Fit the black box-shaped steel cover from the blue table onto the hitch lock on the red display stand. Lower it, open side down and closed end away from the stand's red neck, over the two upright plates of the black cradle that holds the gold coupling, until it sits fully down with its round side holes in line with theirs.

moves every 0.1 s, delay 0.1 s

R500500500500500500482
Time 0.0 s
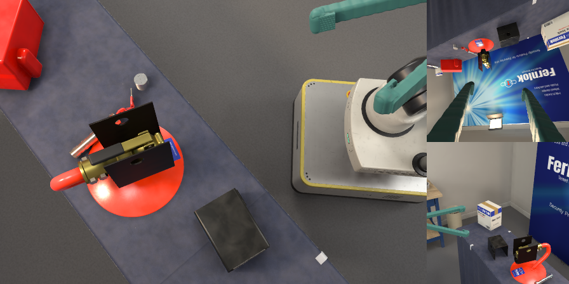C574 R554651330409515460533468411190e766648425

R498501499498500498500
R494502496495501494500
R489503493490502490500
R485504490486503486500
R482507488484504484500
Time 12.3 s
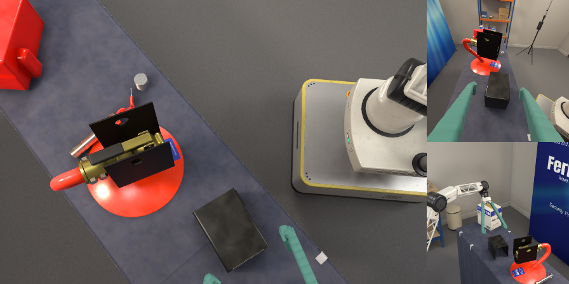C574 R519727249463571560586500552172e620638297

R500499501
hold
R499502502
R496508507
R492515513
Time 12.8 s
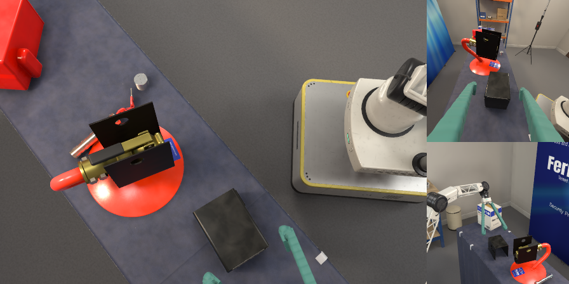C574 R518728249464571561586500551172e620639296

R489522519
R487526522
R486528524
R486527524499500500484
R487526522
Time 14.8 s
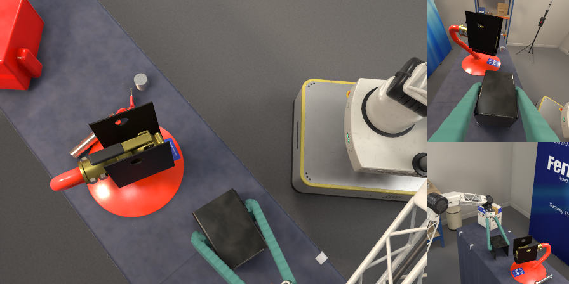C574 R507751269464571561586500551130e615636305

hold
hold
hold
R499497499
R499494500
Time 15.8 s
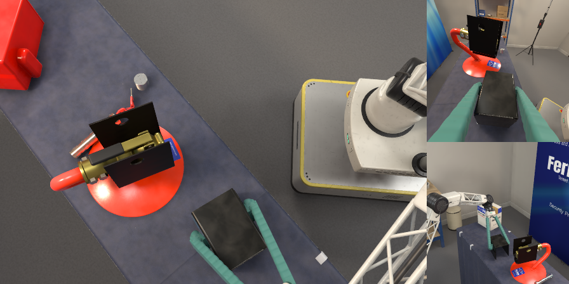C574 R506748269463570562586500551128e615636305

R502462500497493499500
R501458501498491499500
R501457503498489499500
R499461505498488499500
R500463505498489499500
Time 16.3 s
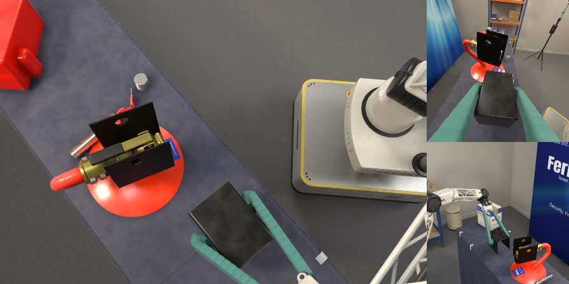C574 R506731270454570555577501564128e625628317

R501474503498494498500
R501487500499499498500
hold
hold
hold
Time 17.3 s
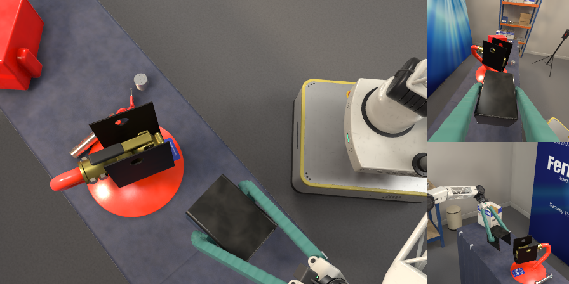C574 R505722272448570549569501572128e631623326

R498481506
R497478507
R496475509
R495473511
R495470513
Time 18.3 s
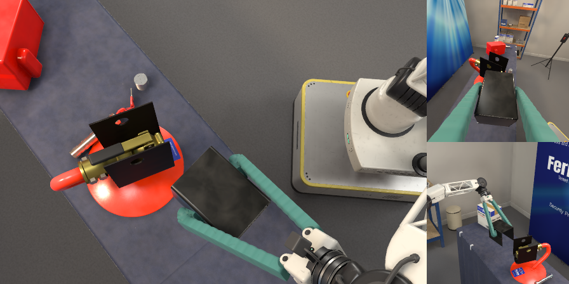C574 R498700283449571548569501572128e632620334

R493465514
R492465515
R491465515
R490466515
R489468514499497499500
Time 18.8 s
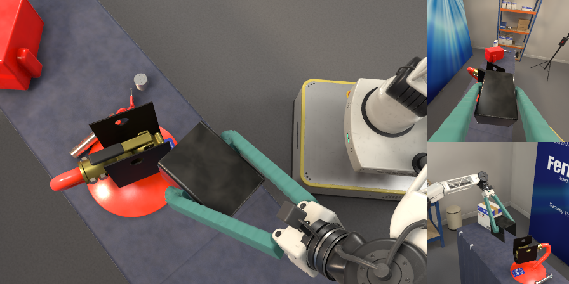C574 R493684291449571548569501572128e631619338

R488471514499491500500
R488474513500487501500
R489478511499485500500
R489482508499484499500
R488483509499484499500
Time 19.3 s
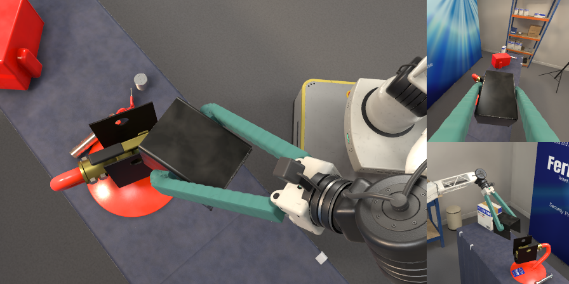C574 R486673299440570539555501583128e638616349

R487485508500485499500
R486486508500485499500
R485488507500485499500
R485488508500485499500
R485490507501485499500
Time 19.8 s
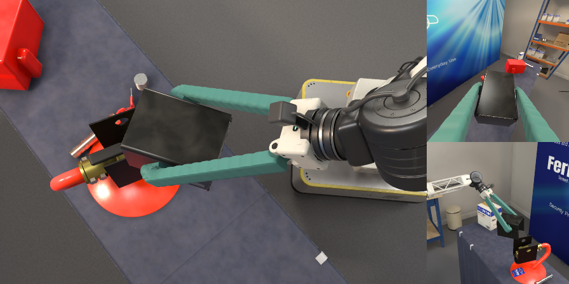C574 R477669303430568520528501596128e649612365

R484490507501486499500
R483492506501486499500
R483492506501486499500
R483493506502486500500
R484494506502486500500
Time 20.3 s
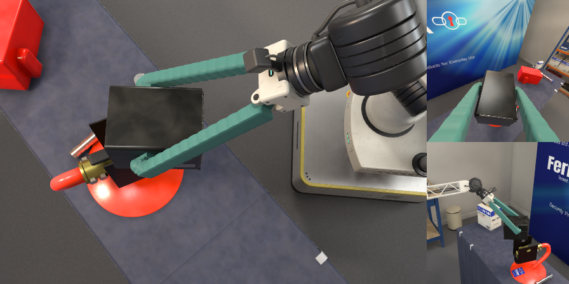C574 R467668307426568498498501600128e656611373

R485495505503487499500
R485494505503488499500
R485495504502490499500
R487495504502492500500
R488496503502494500500
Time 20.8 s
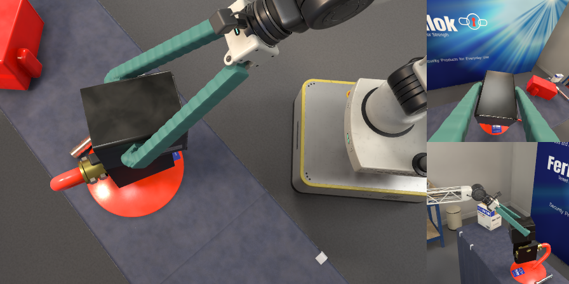C574 R457669310428567480472499596128e653611375

R489496503502496499500
R491496503502497498500
R494495503503499499500
R497494502
hold
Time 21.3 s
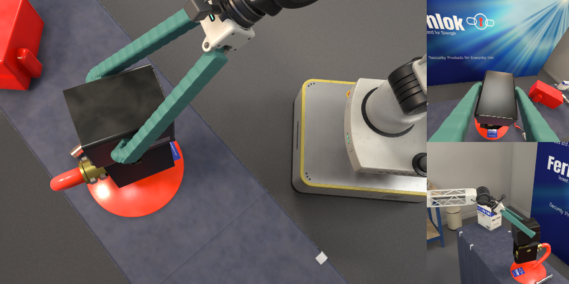C574 R451670311430567475463497593128e648612374

hold
hold
hold
R502494501502500498500
hold
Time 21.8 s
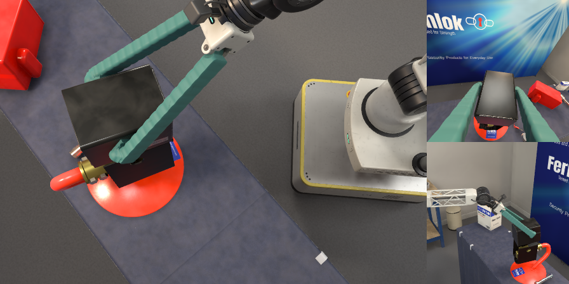C574 R450670311429566475464496593128e648612374

R503497500502499497500
R504500499502498496500
R504503498503499495500
R505504498503499495500
R504505498
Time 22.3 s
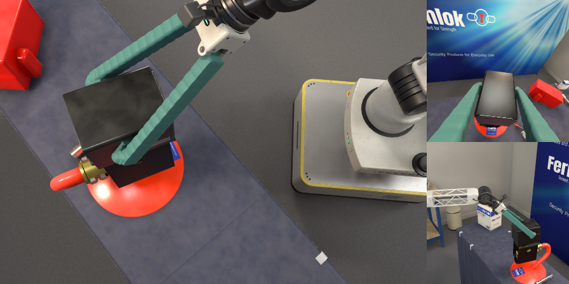C574 R451673311432570476462495592128e645612373

R502505501
R501502503
R502499505
R502496504501500497500
R501495503
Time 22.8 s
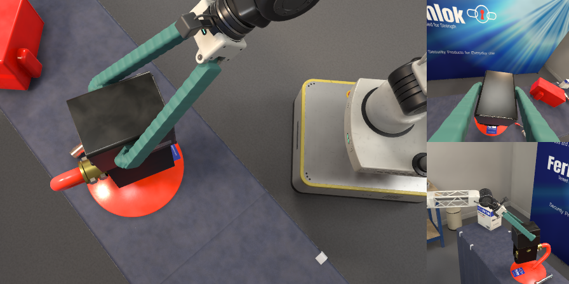C574 R451678311433571476461495592128e644612373

hold
hold
hold
R503494501
hold
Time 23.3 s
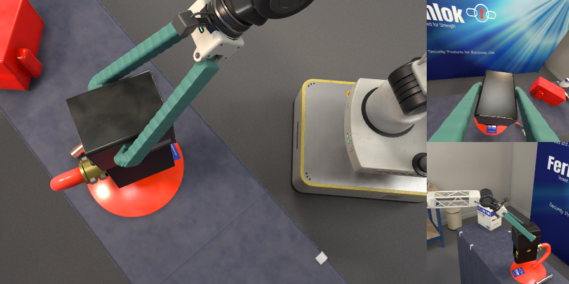C574 R450678311434571476462496592128e644612373

hold
R504493501
hold
hold
hold
R501495503499500497500
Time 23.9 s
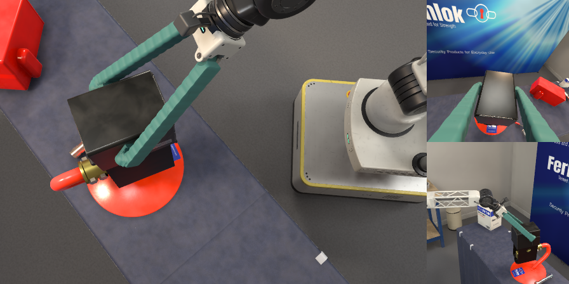C574 R451678311434571476462496592128e644612373

R501498504497500496500
R500502504496499496500
R501504504496500496500
R501506502497501497500
R501508500499500497500
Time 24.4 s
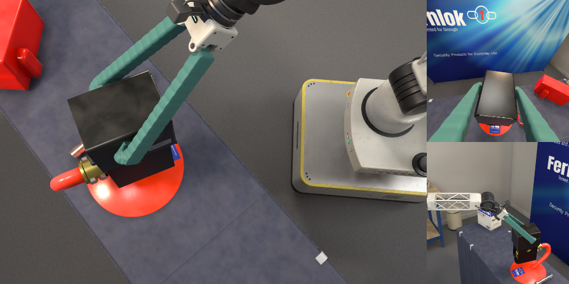C574 R450681312437571469460505592128e642613374

R502512498
R501514498501500497500
R501514498
R502515498
R502516498
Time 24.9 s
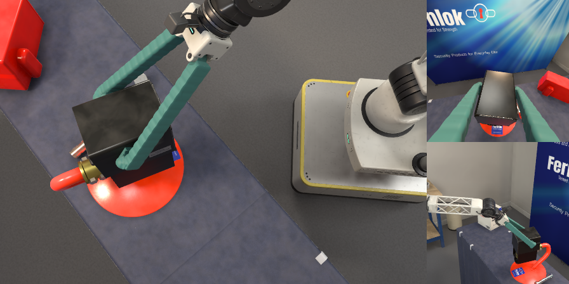C574 R449691311437570468461507592128e641613374

R502517498
R502515498
R501513498
R502511499
R502508499
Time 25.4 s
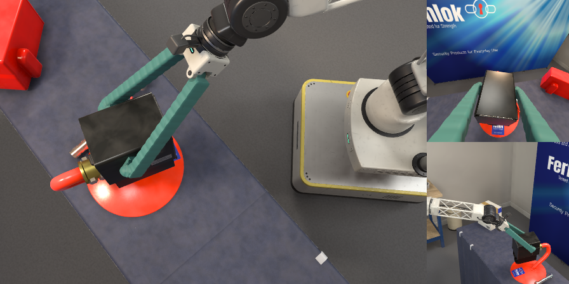C574 R448703309437571468461507592128e639613373

R503505500
R502504500
R502501500
R502499500
R503498500
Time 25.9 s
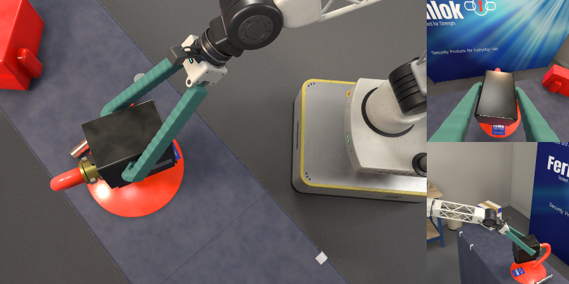C574 R448709309437571468461507592128e638613372

hold
hold
R502494501
hold
hold
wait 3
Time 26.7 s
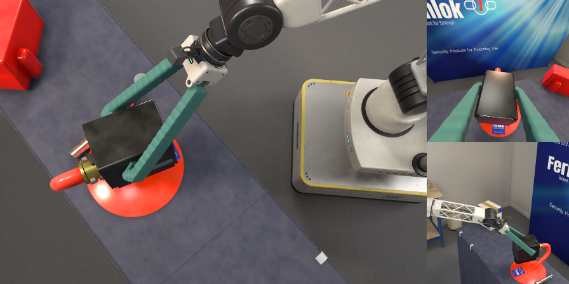C574 R448709309438571468461507592128e638613372

hold
hold
R501499500500500500522
hold
hold
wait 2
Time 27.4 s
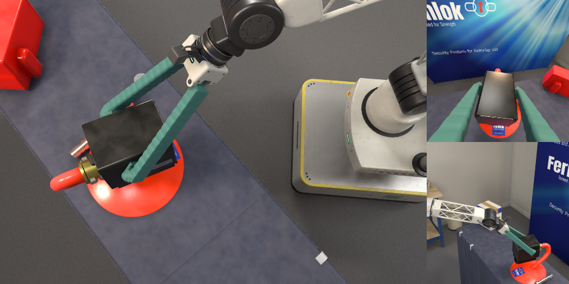C574 R448708308437570467461507592133e638613372

hold
R501500501500500500522
R506496503
R512490506
R520480510
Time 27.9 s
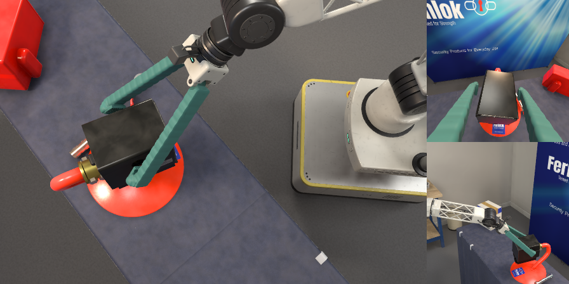C574 R449708309437571468461507592163e639613373

R526473513
R530467515
R530467515
R527470514
R521476512
